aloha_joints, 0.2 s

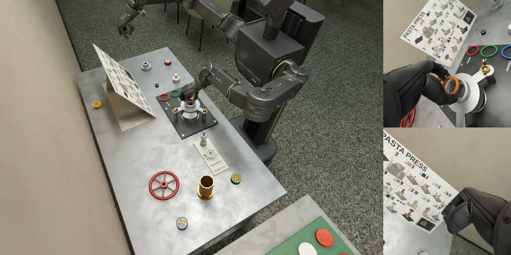R joints 133 58 -121 75 97 -67 19, 597 -418 312, 0 0 -100, 100 -9 0, 0, tips 18 37 68, 14 41 105, 5 36 62, -8 34 56, -19 32 50. L joints 107 24 -104 121 63 -64 78, 441 -35 143, 0 1 -100, -87 49 0, 40, tips 13 -13 104, 20 -65 105, 5 -65 105, -9 -35 48, -18 -35 44. Torso joints 587. Base. Camera 783 643 916, -28 -53 -80, -89 46 0
[1.865, 0.416, -1.813, 2.112, 1.092, -1.126, 1.361, 0.49, 0.013, -0.013, 0.104, 0.020, -0.065, 0.105, 0.005, -0.065, 0.105, -0.009, -0.035, 0.048, -0.018, -0.035, 0.044, 2.320, 1.012, -2.111, 1.308, 1.697, -1.167, 0.333, 0.00, 0.018, 0.037, 0.068, 0.014, 0.041, 0.105, 0.005, 0.036, 0.062, -0.008, 0.034, 0.056, -0.019, 0.032, 0.050, 0.587, 0.000, 0.000, 0.000]

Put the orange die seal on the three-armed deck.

[1.860, 0.412, -1.824, 2.135, 1.059, -1.142, 1.386, 0.31, 0.014, -0.021, 0.103, 0.019, -0.061, 0.104, 0.005, -0.062, 0.104, -0.009, -0.035, 0.048, -0.018, -0.034, 0.044, 2.320, 1.012, -2.111, 1.308, 1.697, -1.166, 0.333, 0.00, 0.018, 0.037, 0.067, 0.014, 0.040, 0.105, 0.006, 0.037, 0.062, -0.008, 0.034, 0.056, -0.019, 0.032, 0.050, 0.587, 0.000, 0.000, 0.000]
